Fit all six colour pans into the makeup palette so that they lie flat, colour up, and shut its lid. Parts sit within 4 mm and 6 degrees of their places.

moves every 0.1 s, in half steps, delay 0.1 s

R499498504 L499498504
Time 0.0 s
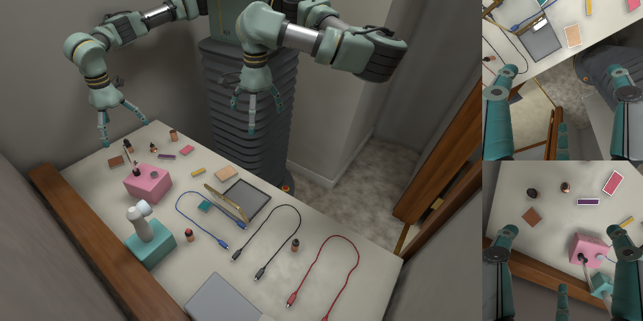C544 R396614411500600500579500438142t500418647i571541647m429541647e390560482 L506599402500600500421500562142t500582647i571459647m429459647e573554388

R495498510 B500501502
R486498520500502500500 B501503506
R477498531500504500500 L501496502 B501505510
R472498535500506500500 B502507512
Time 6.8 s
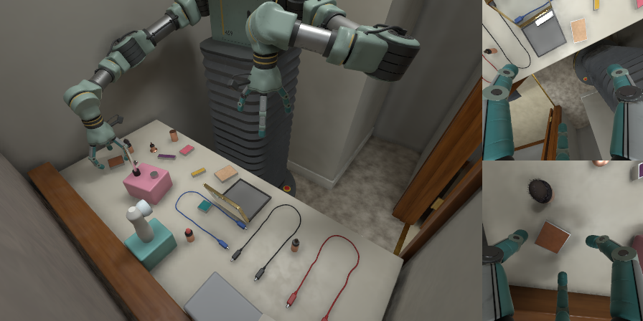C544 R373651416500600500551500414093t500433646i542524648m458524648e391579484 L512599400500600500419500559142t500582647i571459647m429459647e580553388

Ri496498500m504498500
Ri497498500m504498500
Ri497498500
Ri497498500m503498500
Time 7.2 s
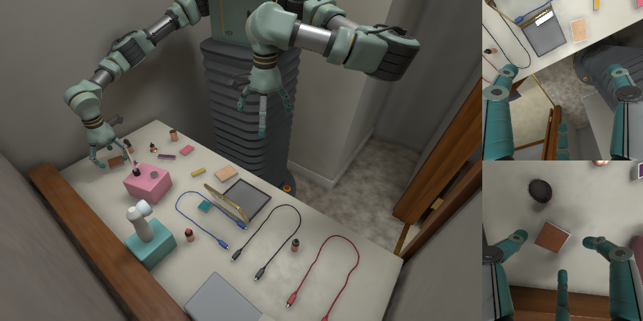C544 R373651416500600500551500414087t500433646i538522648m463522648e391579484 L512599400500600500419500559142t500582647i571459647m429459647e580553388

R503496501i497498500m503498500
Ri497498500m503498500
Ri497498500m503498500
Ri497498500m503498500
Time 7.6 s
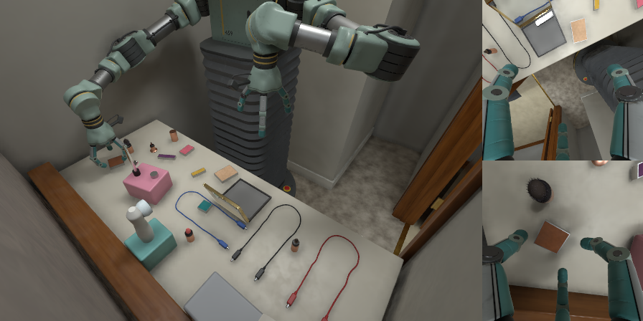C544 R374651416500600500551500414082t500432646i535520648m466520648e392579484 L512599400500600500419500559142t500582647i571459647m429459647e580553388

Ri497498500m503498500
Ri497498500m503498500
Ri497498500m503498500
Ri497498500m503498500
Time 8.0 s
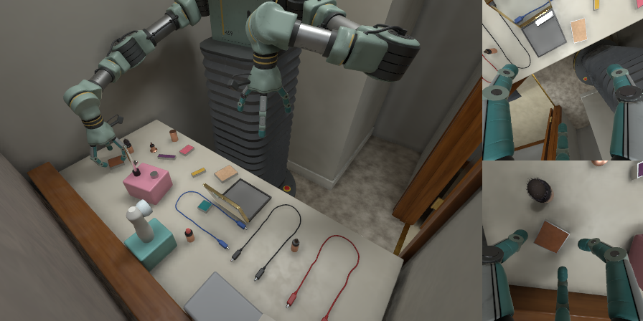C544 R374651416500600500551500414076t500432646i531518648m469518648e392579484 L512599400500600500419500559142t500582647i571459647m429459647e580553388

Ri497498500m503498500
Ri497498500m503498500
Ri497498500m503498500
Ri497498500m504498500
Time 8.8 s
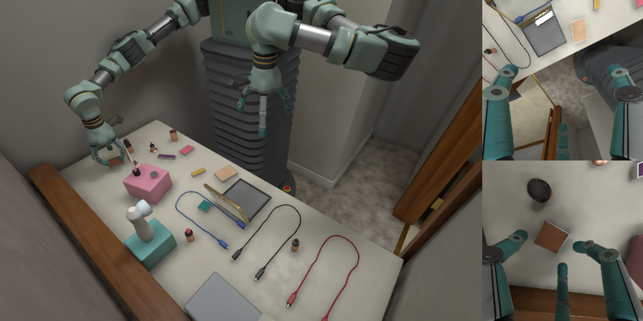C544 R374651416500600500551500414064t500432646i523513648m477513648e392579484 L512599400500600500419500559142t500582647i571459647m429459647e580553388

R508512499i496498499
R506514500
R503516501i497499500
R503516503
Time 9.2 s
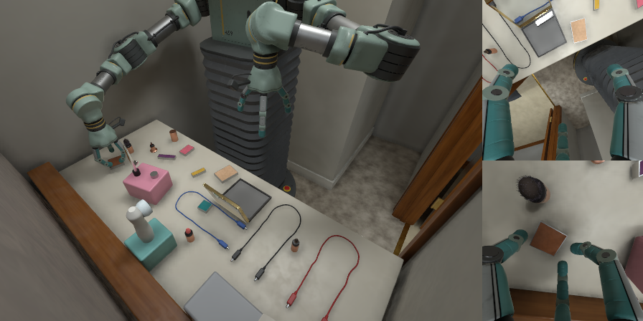C544 R375653416500600500551500414058t500432646i519511647m481511647e393580483 L512599400500600500419500559142t500582647i571459647m429459647e580553388

R501516504
R504516505
R501516504
R501516504
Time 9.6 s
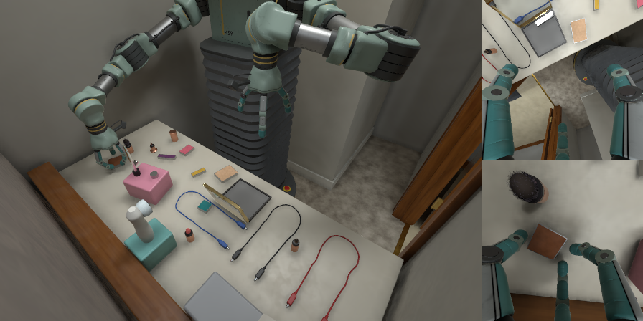C544 R375656416500600500551500414057t500432646i518511647m482510647e394582483 L512599400500600500419500559142t500582647i571459647m429459647e580553388

R501514502
R501512504
R501508504
hold
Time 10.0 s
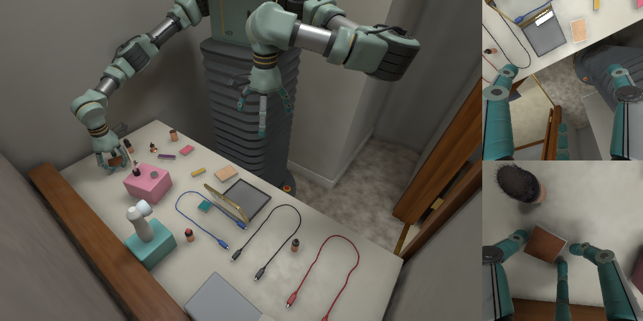C544 R375659415500600500551500414057t500432646i518511647m482510647e396583482 L512599400500600500419500559142t500582647i571459647m429459647e580553388

hold
hold
R501498504
R501500504
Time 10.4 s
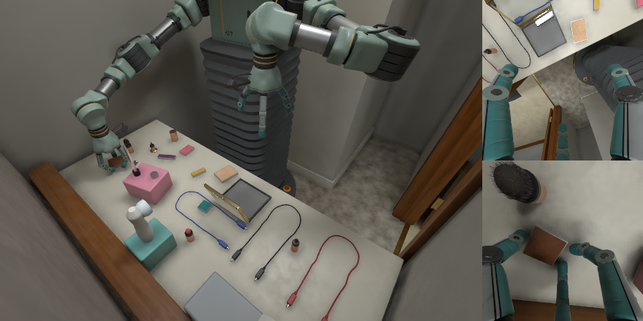C544 R375660415500600500551500414057t500432646i518511647m482510647e396583482 L512599400500600500419500559142t500582647i571459647m429459647e580553388

R501502504
R501502504
R501502504
hold
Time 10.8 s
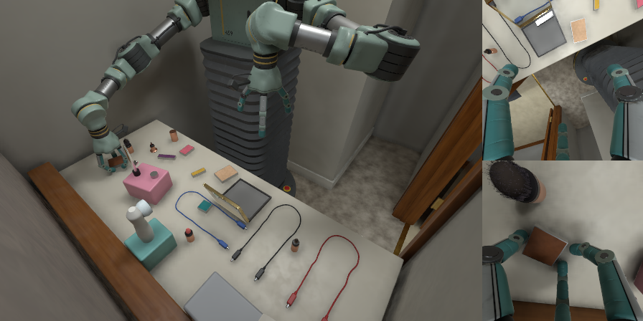C544 R375660415500600500551500414057t500432646i518511647m482510647e396584481 L512599400500600500419500559142t500582647i571459647m429459647e580553388

Ri501500500
Rm501501500
hold
Ri501500500
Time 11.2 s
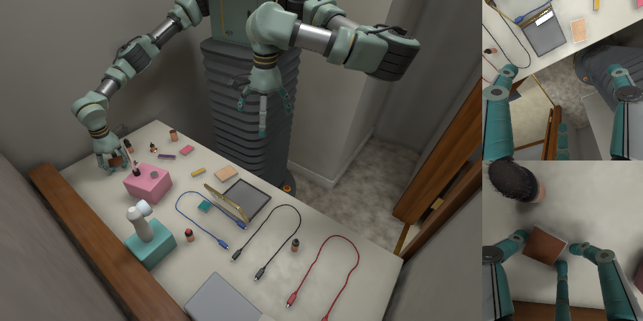C544 R375660415500600500551500414057t500432646i518510646m482510647e396584481 L512599400500600500419500559142t500582647i571459647m429459647e580553388

Rm500502500
hold
hold
R500498506i500500501m499500500
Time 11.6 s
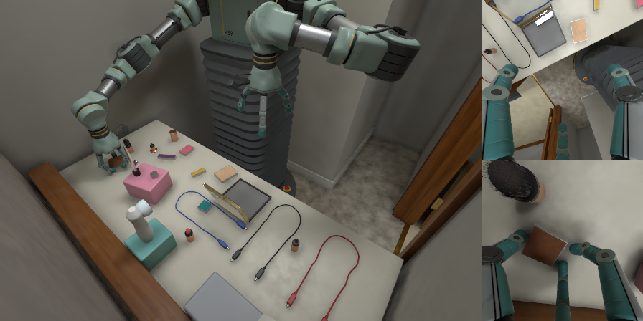C544 R375660415500600500551500414057t500432646i518510646m482511646e396584481 L512599400500600500419500559142t500582647i571459647m429459647e580553388

R500496506m499499501
R498492507i499500501m498499501
R498492507m500500501
hold
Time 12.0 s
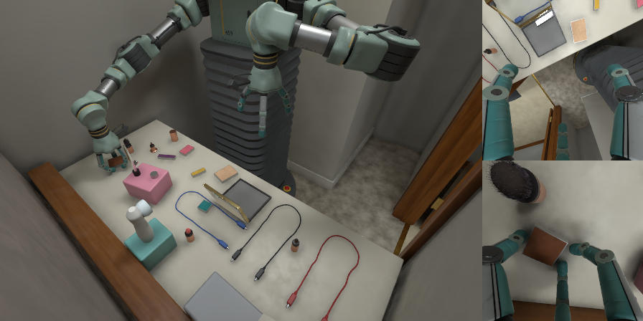C544 R375660416500600500551500414057t500432646i518511647m481510647e396584481 L512599400500600500419500559142t500582647i571459647m429459647e580553388

Ri501500500m501500500
hold
Rm500500499
hold
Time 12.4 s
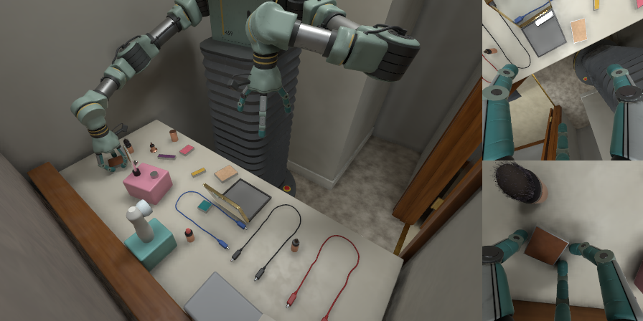C544 R375660416500600500551500414057t500432646i518510647m482510647e396584482 L512599400500600500419500559142t500582647i571459647m429459647e580553388

Rt500510501
hold
Rt500510501
Rt500510500
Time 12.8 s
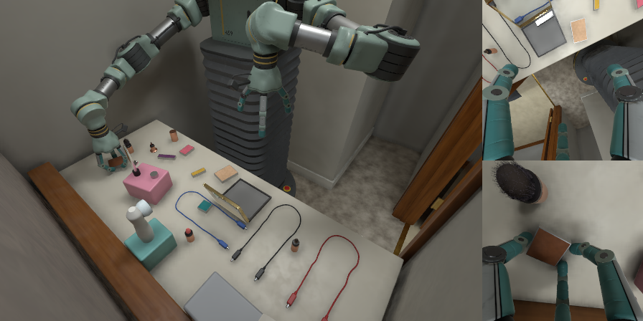C544 R375660416500600500551500414051t500441647i518510647m482510646e396583482 L512599400500600500419500559142t500582647i571459647m429459647e580553388

Rt500510500
Rt500510500i499499499
Rt500511500m500498501
Rt500511499i500496498m501496500
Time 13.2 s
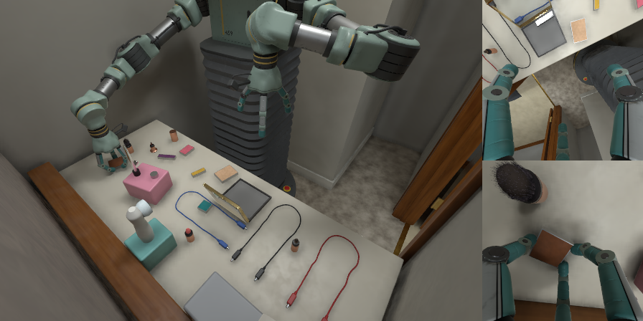C544 R375660416500600500551500414049t500447647i518513647m482513647e396583482 L512599400500600500419500559142t500582647i571459647m429459647e580553388

Rt500511499i500494498m501494500
Rt500511499i499494498m502493499
Rt500511499i498493499m503493498
hold
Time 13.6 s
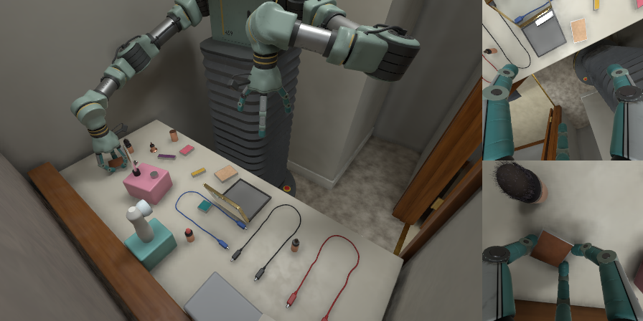C544 R375660416500600500551500414048t500448647i518513646m482513648e396583482 L512599400500600500419500559142t500582647i571459647m429459647e580553388

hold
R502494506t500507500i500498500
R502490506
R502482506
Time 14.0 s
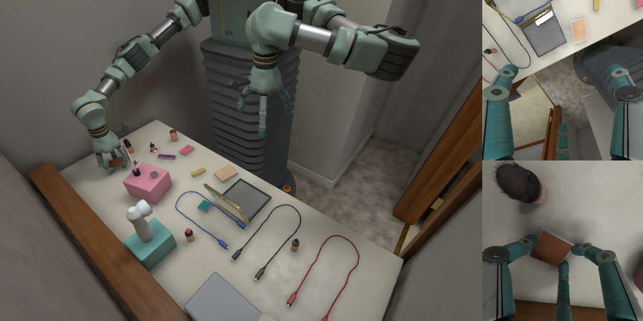C544 R375659416500600500551500414049t500448647i519513647m482513647e396583482 L512599400500600500419500559142t500582647i571459647m429459647e580553388

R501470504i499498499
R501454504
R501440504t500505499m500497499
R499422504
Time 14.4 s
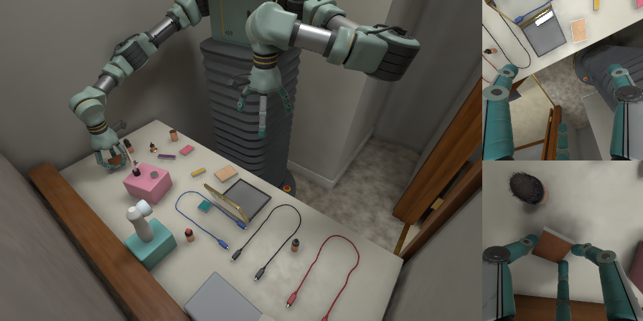C544 R375655416500600500551500414045t500451647i518513647m483510647e394582483 L512599400500600500419500559142t500582647i571459647m429459647e580553388

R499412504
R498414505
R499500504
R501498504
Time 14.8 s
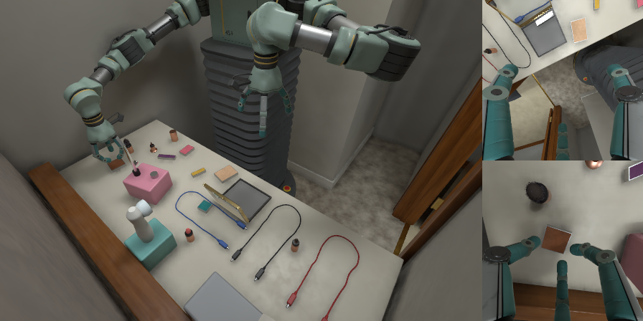C544 R375648416500600500551500414043t500453646i518512646m482509646e391578485 L512599400500600500419500559142t500582647i571459647m429459647e580553388

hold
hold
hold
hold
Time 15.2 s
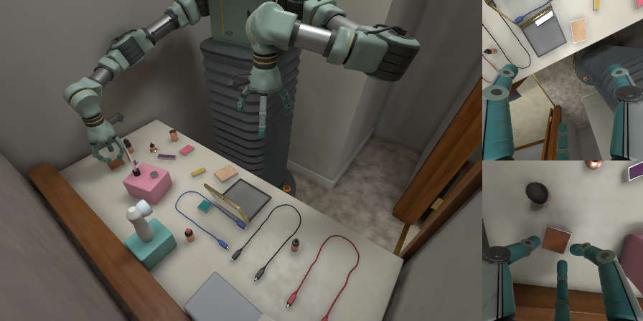C544 R375648416500600500551500414043t500453646i518512646m482509646e391578485 L512599400500600500419500559142t500582647i571459647m429459647e580553388

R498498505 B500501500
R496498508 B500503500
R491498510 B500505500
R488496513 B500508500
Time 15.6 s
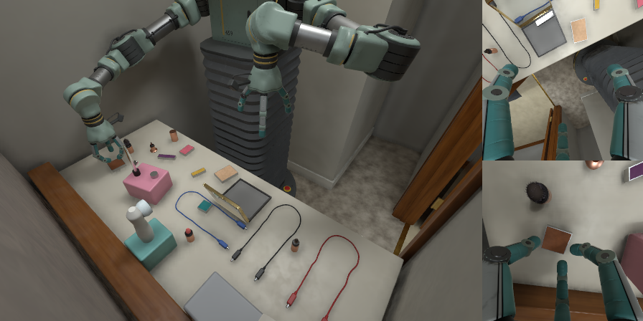C544 R375649416500600500551500414043t500453646i518512646m482509646e391578484 L512599400500600500419500559142t500582647i571459647m429459647e580553388

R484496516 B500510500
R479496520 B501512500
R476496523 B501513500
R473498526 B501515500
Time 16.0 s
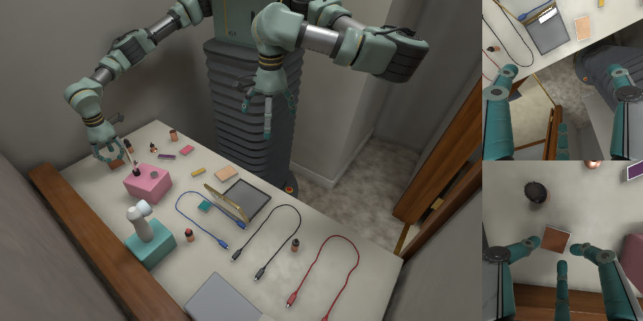C544 R375648415500600500551500414043t500453646i518512646m482509646e393578484 L516599397500600500419500559142t500582647i571459647m429459647e583553385

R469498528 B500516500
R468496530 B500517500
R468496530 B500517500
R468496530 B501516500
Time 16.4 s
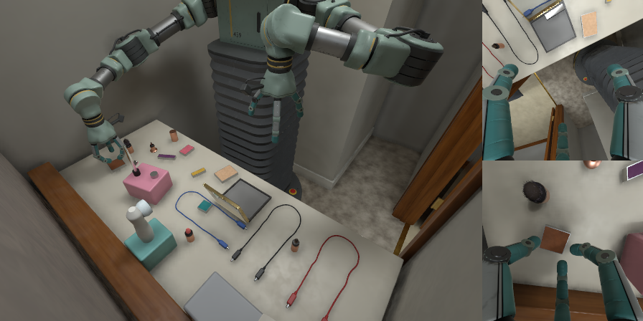C544 R376649415500600500551500414043t500453646i518512646m482509646e395578483 L521599393500600500419500559142t500582647i571459647m429459647e588553382

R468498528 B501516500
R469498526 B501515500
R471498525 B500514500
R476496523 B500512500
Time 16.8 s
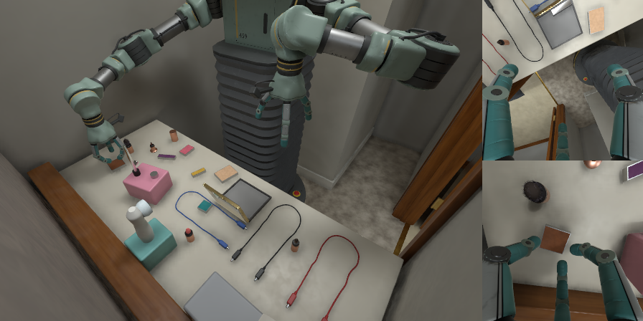C544 R375649415500600500551500414043t500453646i518512646m482509646e399577482 L526599389500600500419500559142t500582647i571459647m429459647e593553377

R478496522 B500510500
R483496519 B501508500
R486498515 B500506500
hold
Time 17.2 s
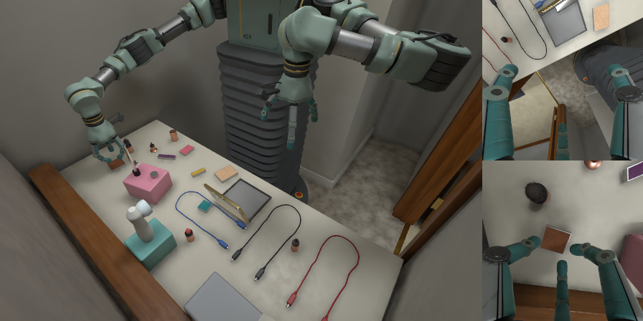C544 R375648416500600500551500414043t500453646i518512646m482509646e401577481 L529599387500600500419500559142t500582647i571459647m429459647e597553375

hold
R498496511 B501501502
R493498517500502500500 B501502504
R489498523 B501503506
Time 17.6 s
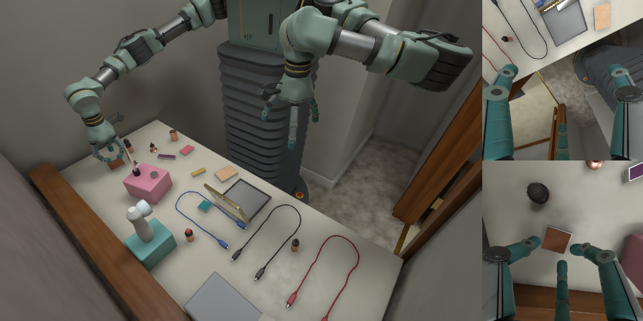C544 R375648416500600500552500414043t500453646i518512646m482509646e401577481 L530599387500600500419500559142t500582647i571459647m429459647e598553374

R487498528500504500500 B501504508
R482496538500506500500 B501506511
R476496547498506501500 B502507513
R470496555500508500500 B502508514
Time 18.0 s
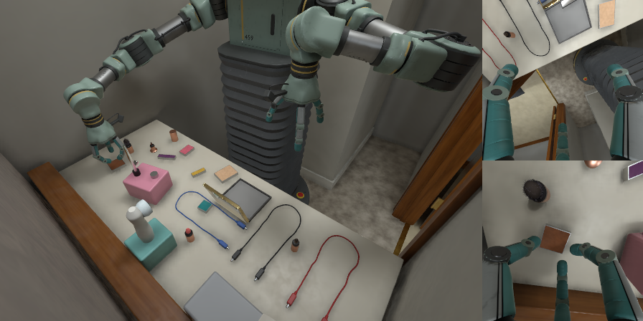C544 R375649415500600500552500414043t500453646i518512646m482509646e401577481 L534599385500600500417500556142t500582647i571459647m429459647e601553375

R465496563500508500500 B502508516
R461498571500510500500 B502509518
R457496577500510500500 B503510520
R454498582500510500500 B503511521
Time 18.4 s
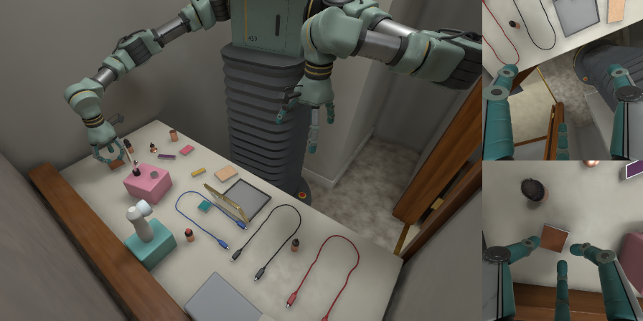C544 R376649415500600500552500414043t500453646i518512646m482509646e399577481 L542599383500600500415500553142t500582647i571459647m429459647e609553376

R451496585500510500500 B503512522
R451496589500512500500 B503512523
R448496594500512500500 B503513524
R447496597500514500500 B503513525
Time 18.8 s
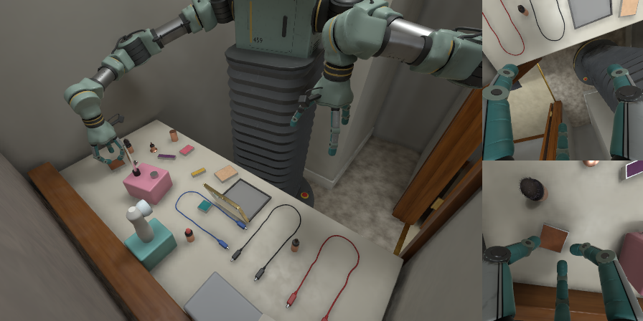C544 R376648414500600500552500415043t500453646i518512646m482509646e399577481 L552599380500600500412500547142t500582647i571459647m429459647e620554377

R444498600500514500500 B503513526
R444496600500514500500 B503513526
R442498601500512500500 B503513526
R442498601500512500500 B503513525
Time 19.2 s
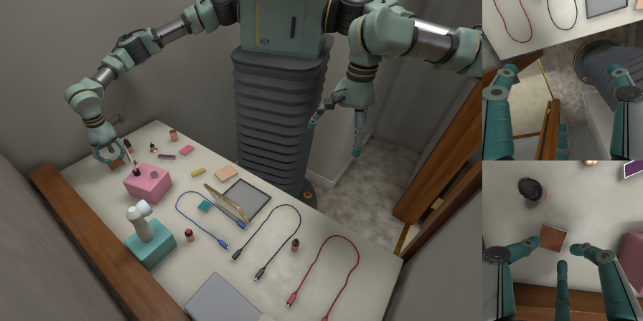C544 R376649414500600500552500414043t500453646i518512646m482509646e399575480 L564599378500600500409500540142t500582647i571459647m429459647e632554380

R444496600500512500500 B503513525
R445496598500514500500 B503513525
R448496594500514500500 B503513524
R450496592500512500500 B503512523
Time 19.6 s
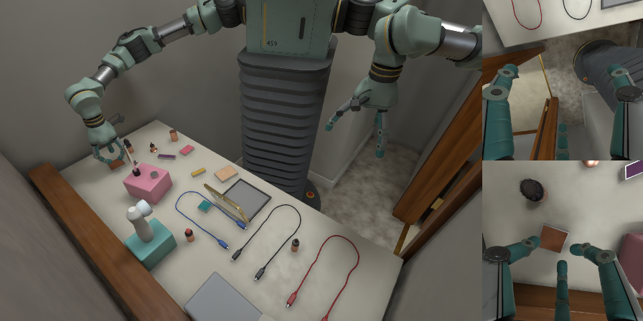C544 R376649414500600500552500415043t500453646i518512646m482509646e401574479 L577599377500600500406500534142t500582647i571459647m429459647e644554384

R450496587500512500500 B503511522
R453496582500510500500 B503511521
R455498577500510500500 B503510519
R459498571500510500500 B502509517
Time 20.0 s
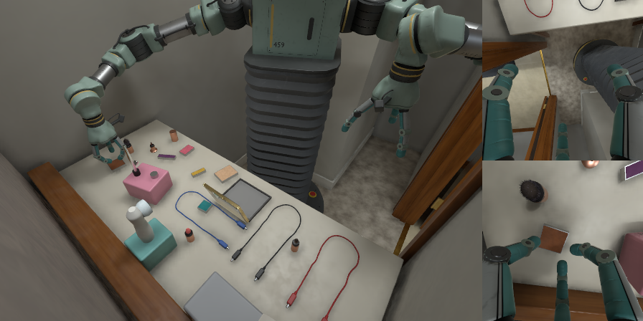C544 R376649415500600500552500414043t500453646i518512646m482509646e403571478 L587599377500600500404500528142t500582647i571459647m429459647e654554388

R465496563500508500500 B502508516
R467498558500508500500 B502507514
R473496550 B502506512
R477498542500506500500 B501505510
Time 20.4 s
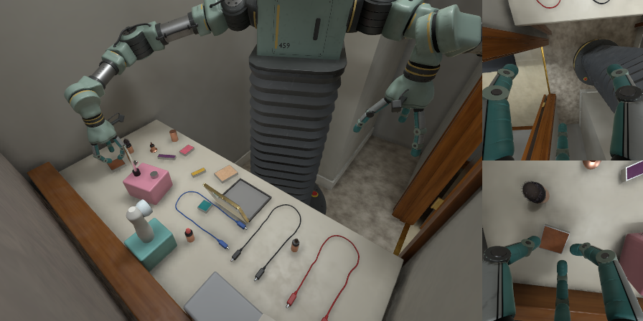C544 R376648415500600500552500414043t500453646i518512646m482509646e405569477 L594599377500600500403500524142t500582647i571459647m429459647e661554391

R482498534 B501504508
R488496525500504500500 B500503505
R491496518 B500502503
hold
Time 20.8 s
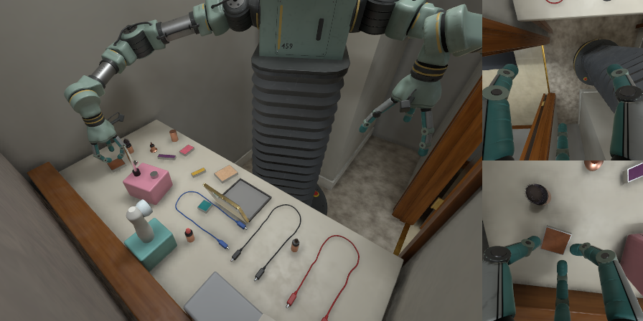C544 R375649416500600500551500414043t500453646i518512646m482509646e406567476 L598599377500600500402500522142t500582647i571459647m429459647e665554393

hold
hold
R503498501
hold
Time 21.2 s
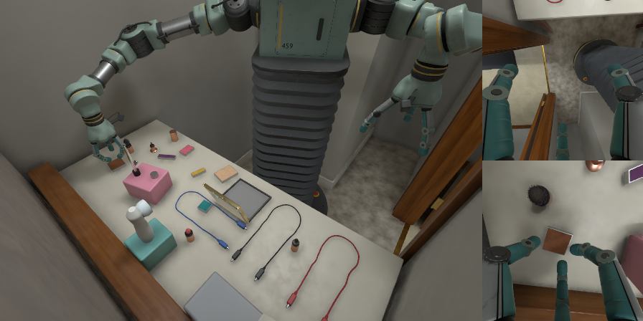C544 R375649417500600500551500414043t500453646i518512646m482509646e406567476 L598599378500600500402500522142t500582647i571459647m429459647e665554393

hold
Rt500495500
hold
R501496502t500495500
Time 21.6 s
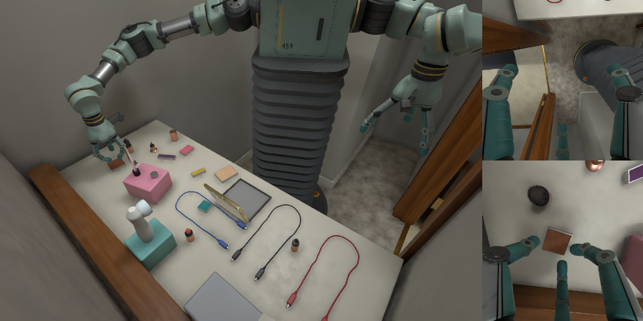C544 R375649417500600500551500414045t500450647i518512646m482509646e406567476 L598599378500600500402500522142t500582647i571459647m429459647e665554393

Rt500495500
Rt500495500
Rt500495500
Rt500495500
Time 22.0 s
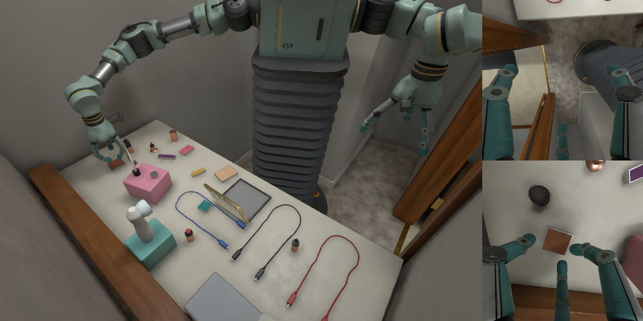C544 R375649417500600500551500414049t500444647i518512646m482509646e406567476 L598599378500600500402500522142t500582647i571459647m429459647e665554393

Rt500495500
Rt500496500
Rt500496500
hold
